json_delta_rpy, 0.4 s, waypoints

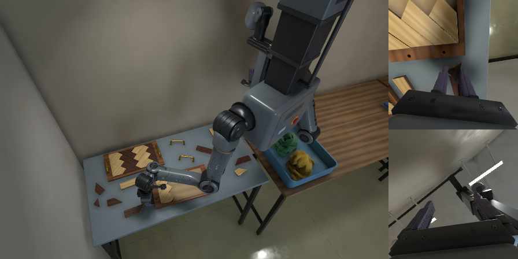R 267 -229 557, 17 13 98, -8 99 -12, 94. L 228 567 58, 0 1 -100, -76 65 0, 26. Camera -336 798 1305, 48 -46 -75, -66 -75 4

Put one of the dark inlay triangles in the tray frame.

{"left": {"position": {"x": -39.0, "y": -85.3, "z": 1.9}, "rotation": {"roll": -0.2, "pitch": 0.3, "yaw": 11.4}, "grip": 0.25}}
